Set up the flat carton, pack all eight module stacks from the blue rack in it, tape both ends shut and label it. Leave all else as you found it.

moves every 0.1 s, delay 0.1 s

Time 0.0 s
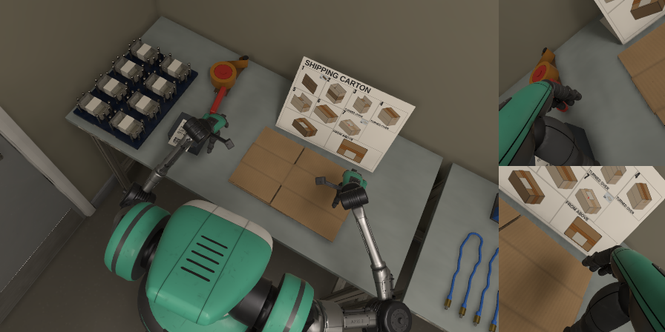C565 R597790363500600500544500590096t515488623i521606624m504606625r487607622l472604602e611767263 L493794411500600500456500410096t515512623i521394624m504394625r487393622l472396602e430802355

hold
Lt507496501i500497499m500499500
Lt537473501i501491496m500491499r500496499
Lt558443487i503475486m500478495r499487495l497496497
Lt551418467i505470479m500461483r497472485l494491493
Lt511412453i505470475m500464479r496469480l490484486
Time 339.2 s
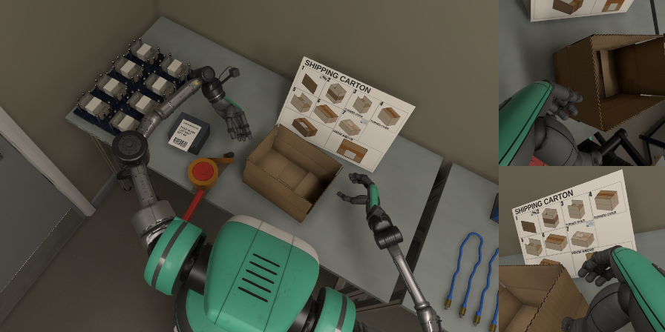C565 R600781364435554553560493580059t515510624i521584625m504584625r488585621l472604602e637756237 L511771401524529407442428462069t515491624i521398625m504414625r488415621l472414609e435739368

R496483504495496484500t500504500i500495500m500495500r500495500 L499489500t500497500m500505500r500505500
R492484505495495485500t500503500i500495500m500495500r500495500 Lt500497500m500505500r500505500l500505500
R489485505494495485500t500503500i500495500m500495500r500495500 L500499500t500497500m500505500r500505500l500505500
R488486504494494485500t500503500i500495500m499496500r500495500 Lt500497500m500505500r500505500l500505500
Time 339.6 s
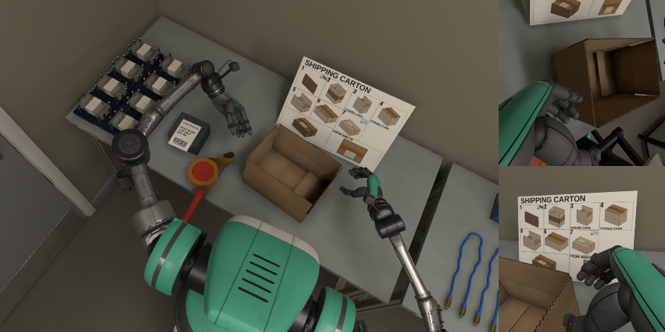C565 R599775366446571546553486584048t515514624i521578625m504578625r488579621l472604602e638757244 L511765402524529407442428462062t515486624i521398625m504420625r488421621l472420609e436737368

R486488503494493486500t500503500i500495500m499496500r500495500 Lt500497500m500505500r500505500l500505500
R485490503493492486500t500503500i500495500m500496500r500495500 Lt500497500m500505500r500505500l500505500
R483491503493492486500t500503500i500495500m500495500r500495500 Lt500497500m500505500r500505500l500505500
R483493502493492487500t500503500i500495500m500495500r500495500 Lt500497500m500505500r500505500l500505500
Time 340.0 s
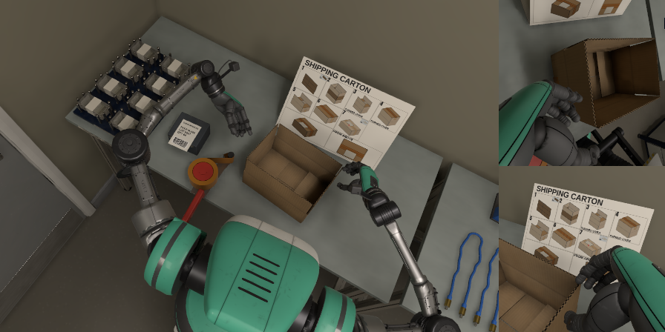C565 R593769367460586532540484590038t515518624i521571625m504572625r488572621l472604602e638759255 L511765402524528407441428463055t515483624i521398625m504427625r488428621l472427609e436737368

R482495502493492487500t500503500i500495500m500495500r500495500 Lt500497500m500505500r500505500l500505500
R480496501493491487500t500503500i500495500m500495500r500495500 Lt500497500m500505500r500505500l500505500
R479496501493491487500t500503500i500495500m500495500r500495500 Lt500497500m500505500r500505500l500505500
R479497501492492487500t500504500i500495500m500495500r500495500 Lt500497500m500505500r500505500l500505500
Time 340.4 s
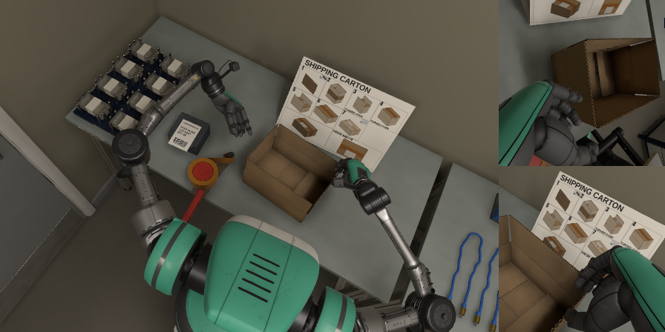C565 R587768367473594521528487595030t515521624i521565625m504566625r488567621l472604602e636757268 L511765402524528407441428463049t515480624i521398625m504433625r488433621l472432609e436737368

R479497502492492487500i500494500m500495500r500495500 Lt500496500m500505500r500505500l500506500
R479498501492492487500t500504500i500494500m500495500r500495500 Lm500505500r500505500l500506500
R482499501493493489500t500504500i500494500m500495500r500495500 Lt500496500m500505500r500505500l501506500
R486499500494495491500t500504500i500494500m500495500r500495500 Lt500496500m500506500r500505500l501506500
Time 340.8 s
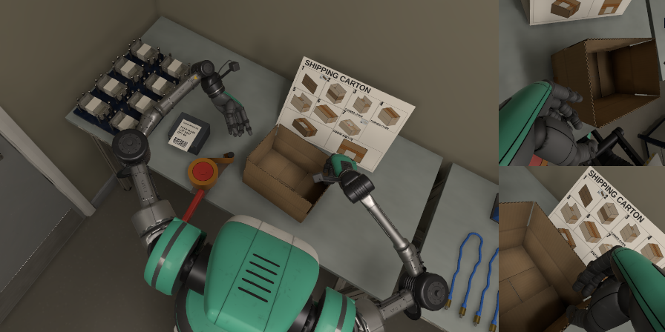C565 R578767367491599506513495599018t515525624i521558626m504559625r488560622l472604602e633754282 L511765402524528407441428463042t515475624i521398625m504440626r488440622l472440609e436737368

R491499500496497494500t500504500i500494500m500495500r500495500 Lt500496500m500506500r500505500l500505500
Rt499504500m500495500r500495500 Lt499496500m500506500r500505500
Rt499504500m500496500r500496500 Lt499496500m500505500r500504500
R500500499t500504500 Lt500496500
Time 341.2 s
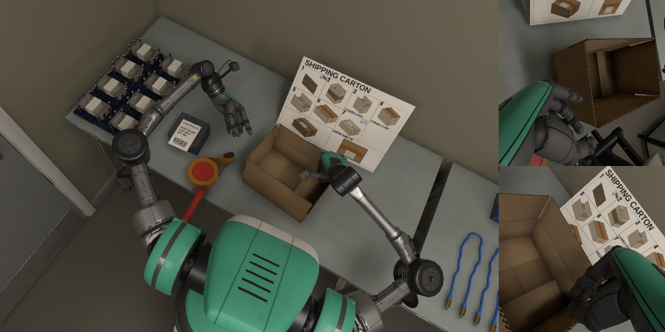C565 R575767367500600500508500600009t516529624i521552626m504554625r488554622l472604602e630751288 L511765402524528407441428463035t516471624i521398625m504446626r488446622l472446609e436737368

Rt500504500 Lt500496500
Rt500504500 Lt500496500
Rt500504500 Lt500496500
Rt500504500 L503498499499499499500t500496500
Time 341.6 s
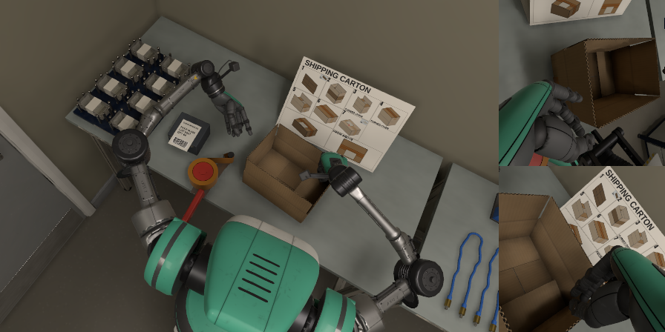C565 R575767367500600500508500600001t515535624i521550626m504551625r488551622l472604602e630751288 L511765402524528407441428463027t515466624i521398625m504450626r488449622l472447609e436737368

Rt500504500 L510496499497496497500t500496500
Rt500504500 L517494499495493495500t500496500
Rt500505500 L524491499492490494500t500496500
Rt500502499i500498499m500499500 L530487499489487492500t500496500
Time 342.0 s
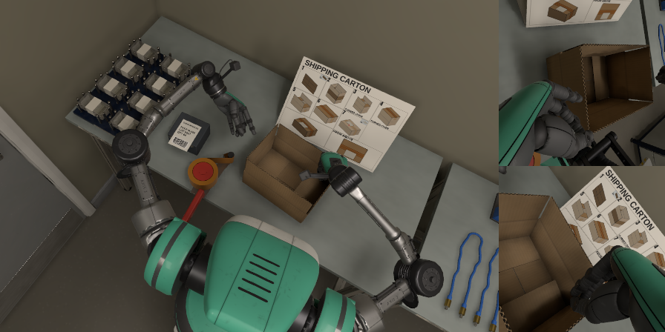C565 R575767367500600500508500600000t515538625i521551626m504551625r488551622l472604602e630751288 L513764402528525407441429462023t515462624i521398625m504450626r488449622l472447609e436737368

Rt501510496i500494498m500497499l500500501 L535482500485485491500t500497499i500501500m500501499r500482500l500486500
Rt502518493i499489496m501495498 L538478502480482490500t501488495i500507502m500503498r500481500l500481500e500503500
Rt504530485i498483492m501492496l500499501 L541473505475479489500t500498500i500502500m500500499r500504500l501500500
L541469509469477488500r500505500l501507499
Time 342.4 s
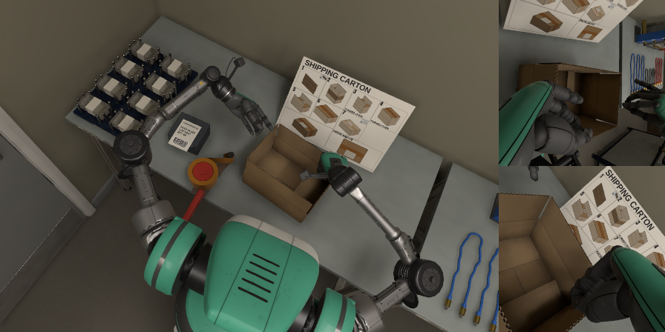C565 R575767367500600500508500600000t515542624i521551626m504549625r488551622l472604602e630751288 L529755402550500413440429465016t516457624i521402627m504450625r488436622l472436610e436739368

Ri498483492 L538468514463476488500l501507499
Ri496484492 L534469520456476489500r500504499l500506499
Rt504524487l500499501 L529474527450476490500r500506500
L524482533443477490500
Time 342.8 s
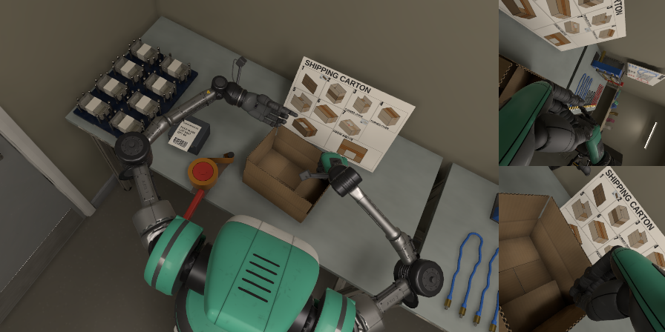C565 R575767367500600500508500600000t514546622i522550626m504549625r488551622l472604603e630751288 L544743407569460439437425478014t516456624i521405627m504449625r488442622l473442609e437743368

L519494536438479491500t500493497i500496499m500502499r500483500l500485501e499509499
Re499503500 L514509536433480493500t501482491i500503500m500505497l501480500
L510525533429482494500t503473485i500510502m500508496
L506537527429483495500
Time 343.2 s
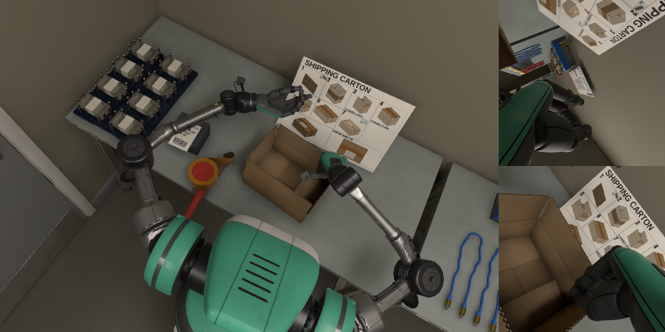C565 R575767367500600500508500600000t514546622i522551626m504549625r488551622l472602603e630752288 L554736424570429511429433519012t516454623i520404627m504449625r487439622l471438610e437747368

L503542520432484496500t501489494l500498500
L499538514437483497500t499500500i500502500
L496531507442483498500t499502502
L494522500447484500500i500501500
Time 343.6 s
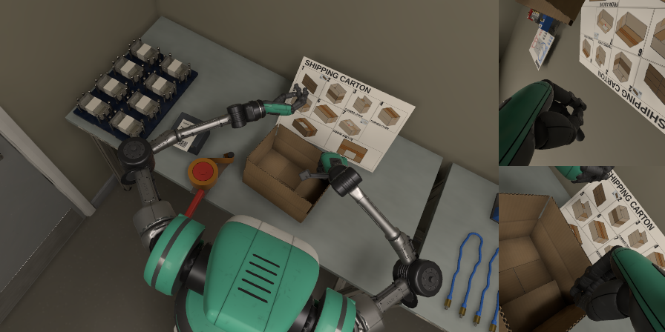C565 R575767367500600500508500600000t514546622i522551626m504549625r488551622l472602603e630752288 L556754438552482584415479548000t519431611i520415629m504457621r487428622l473426609e437751368

L492516492452486501500t497525512i501487496m500492504r500505500l500505500
L491513484455487501500t497525512r500506500e503498502
L491512476457488502500i500490497r500506500l500505500
L490511469459490504500i500501499r500506500l500505500e504502502
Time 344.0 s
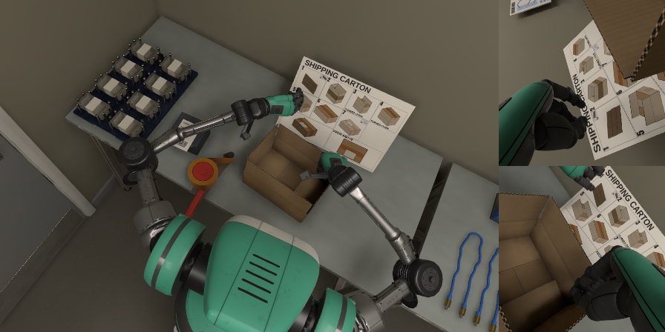C565 R575767367500600500508500600000t514546622i522551626m504549625r488551622l472602603e630752288 L552764435533544583406509533003t517447621i521407626m504452624r487432622l472430609e438751369

L489506465462492505500i500505500r500506500l500505500
L488505461465493506500i500505500r500506500l500505500e504502501
L488500461469494507500t499504501i500505500r500506500l500505500
L487499462472496508500i500505500r500506500l500505500e504502502
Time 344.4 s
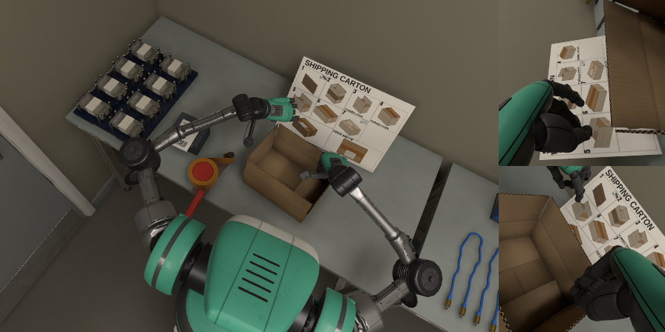C565 R575767367500600500508500600000t514546622i522551626m504549625r488551622l472602603e630752288 L547769420520584550402516513011t516455624i521408625m504450625r487439622l472435609e439751369

L486497465475497508500i500505500r500506500l500505500
L486496468478498508500t499501500i500505500r500506500l500505500e504503501
L487493473483499507500i500505500l500505500
L489495477486499506500i500505500l500505500
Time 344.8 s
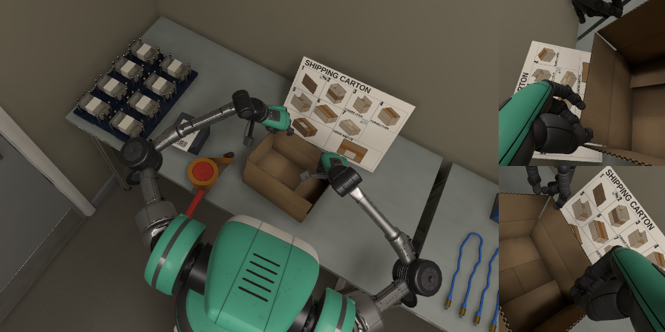C565 R575767367500600500508500600000t514546622i522551626m504549625r488551622l472602603e630752288 L541769404508598518400508504012t516458625i521414625m504449625r487446622l472442609e440752370

L491496482489499505500i500505500e503501501
L494496488493500504500i500505500
L496498493496500503500i500505500
Li500505500
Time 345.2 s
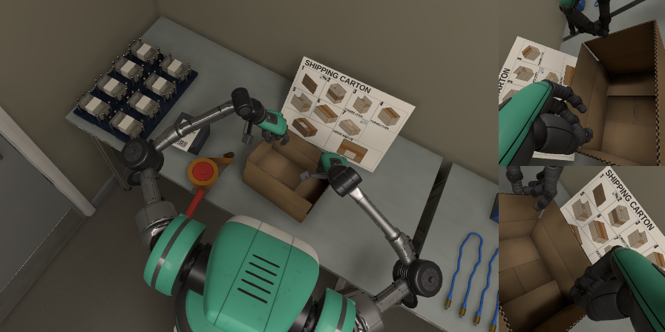C565 R575767367500600500508500600000t514546622i522551626m504549625r488551622l472602603e630752288 L537767395501600502400501502008t516458624i521421625m504449625r487449622l472446609e441752370

Li500505500
Li500505500
Li500505500
Li500505500
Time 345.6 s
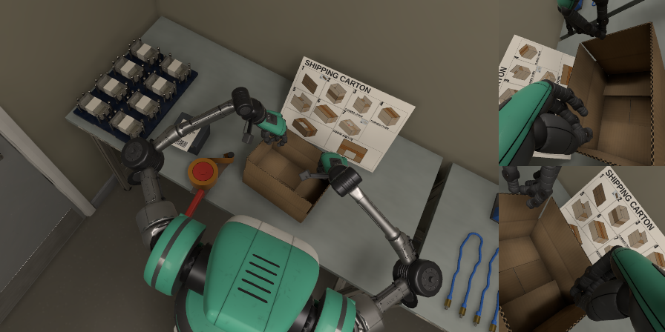C565 R575767367500600500508500600000t514546622i522551626m504549625r488551622l472602603e630752288 L536767394500600500400500502005t515458624i521427625m504449625r487449622l472447609e441752370

Li500505500
Li500505500
L500500500i500505500
Li500505500
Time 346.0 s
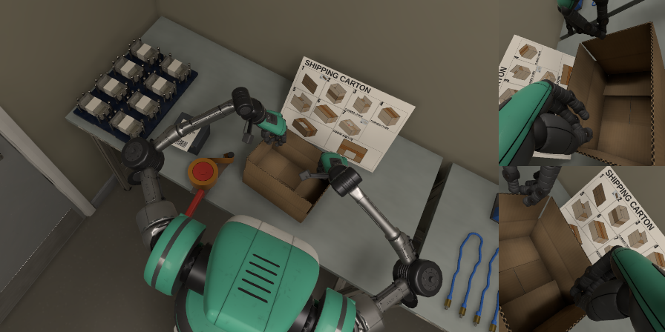C565 R575767367500600500508500600000t514546622i522551626m504549625r488551622l472602603e630752288 L536767394500600500400500502002t515458624i521432625m504449625r487449622l472447609e441752370

Li500505500
Li500505500
Li500505500
R500503500 L500503500i500505500
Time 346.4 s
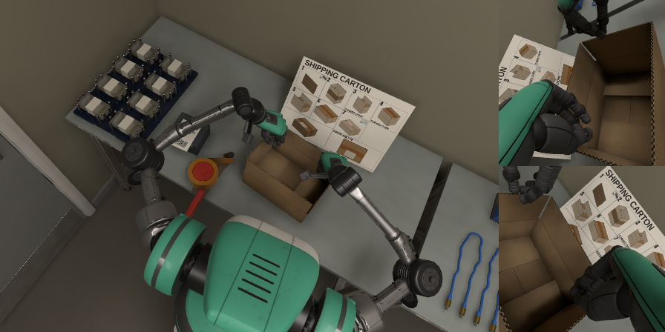C565 R575767367500600500508500600000t514546622i522551626m504549625r488551622l472602603e630752288 L536767394500600500400500502000t515458624i521439625m504449625r487449622l472447609e441752370

R500509500 L500509500i500505500
R500517500 L499516499i500506500
R501524499 L499523499i500506500
R502528499 L499526499t500492497i500504498m500502499
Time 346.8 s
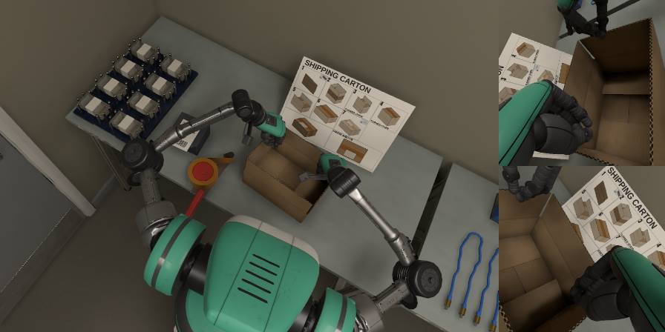C565 R575769367500600500508500600000t514546622i522551626m504549625r488551622l472602603e630754287 L536770394500600500400500502000t515458624i521444626m504449625r487449622l472447609e440753369

R501528499 L500527499t502480492i499510495m500505498
R502522498 L498522502t504469485i499514492m500508496
R506512495 L494512505i499515493
R510503492 L490503507
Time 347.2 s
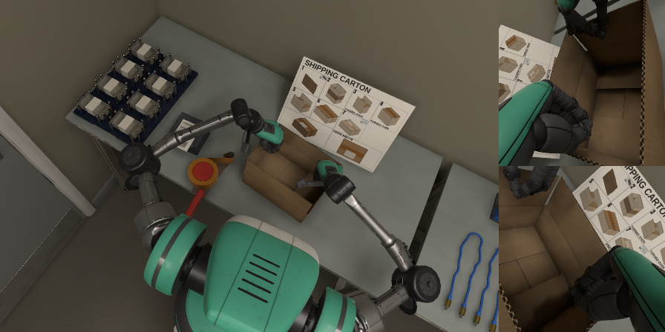C565 R575781367500600500508500600000t514546622i522551626m504549625r488551622l472602603e631758284 L536781394500600500400500502000t515454623i522447625m504451625r487449622l472447609e438757368

R512499490 L488500509
R514499489r500496498 L486500511t504482490l501502499
R515500489 L485500512t504486492i496511495
R516501489 L484500512
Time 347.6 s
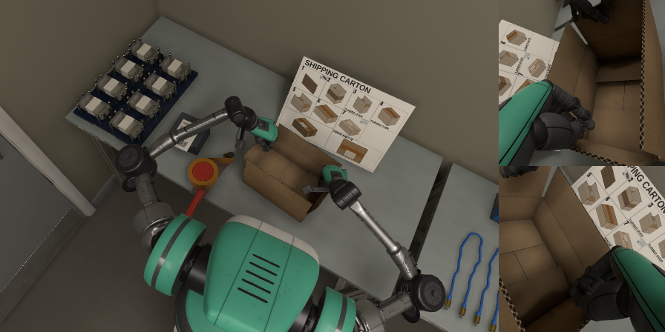C565 R579782364500600500508500600000t514546622i522551626m504549625r488552622l472602603e633758278 L532782398500600500400500502000t515442619i524450624m503453623r487449622l473446609e435757366

R516502488500500500500 L483501513500500500500l498502500
R516503488 L484504512t504488493i497510495m501504498r501506497l498501500
R515506489 L486507511t503493497i497508497m501503499r501507497
R515509489r501497499 L487510511t502498499i497505498m501501499r501506497
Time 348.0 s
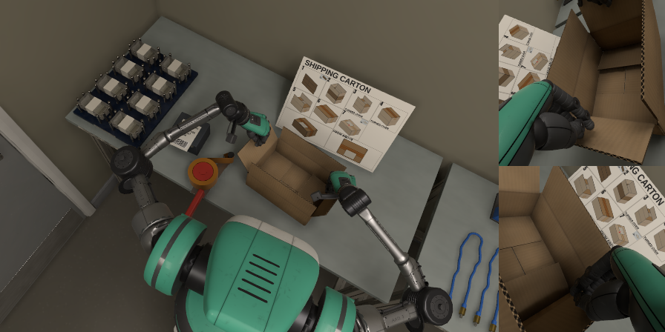C565 R585783359500600500507500600000t514546622i522551626m504549625r487551621l472602603e636758270 L526783402500600500400500503000t514442618i523450624m503453623r487445624l473448609e432757365

R515512489t504523488i498484492m500494496 L487511511t502504502i498503499m501500500r500502499
R510510491t504518491i498486494m500495497r501500500l500501500 L491508508t502506503i498502499m501500500
R501502498t504519491 L499500501t502505502i499503499
R494495503t505520490i500484493m501494497l500499500 L505495496t502503501i499504498
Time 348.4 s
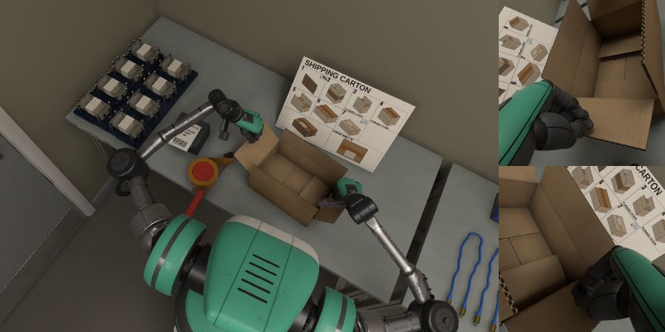C565 R591786355500600501507499600000t514546622i520552626m504549625r488548620l472602603e637757262 L520786407500600500400500502000t514443619i522449625m504452624r488451621l473448609e430758364

R493493505t504521490i497484493l500498501 L507493495t502502501m500501500
R495495504t504521489r499500500l500498501 L505495496t502501501i498505498
Rt503517490i494490495m501493496l500497501 Lt502500500i498505498m500501500r500501500
Rt502509496i495495498m501496498l500498501 Lt502499500i498506498
